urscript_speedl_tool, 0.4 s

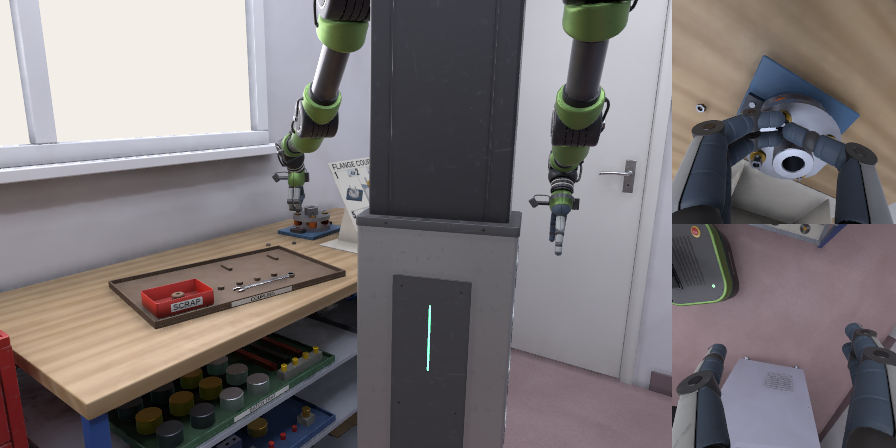R 628 392 1397, 0 100 0, 35 0 93, 126, tips 0 -75 146, 12 74 147, -12 74 147. L -135 356 1721, 0 100 0, 21 0 98, 0, tips 0 7 129, 12 -8 131, -12 -8 131. Base. Camera 436, 0 23 97, 100 1 0

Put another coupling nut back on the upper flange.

speedl(in_tool([0.000, 0.000, 0.000, 0.00, 0.00, 0.00]), a=5) # right
rq_move(0) # right
set_thumb([0.000, 0.000, 0.000]) # right
set_index([0.000, 0.000, 0.000]) # right
set_middle([0.000, 0.000, 0.000]) # right
speedl(in_tool([0.000, 0.000, 0.000, 0.00, 0.00, 0.00]), a=5) # left
rq_move(244) # left
set_thumb([0.000, 0.026, 0.010]) # left
set_index([0.000, -0.022, 0.007]) # left
set_middle([0.000, -0.025, 0.007]) # left
set_base([0.000, 0.000, 0.000])
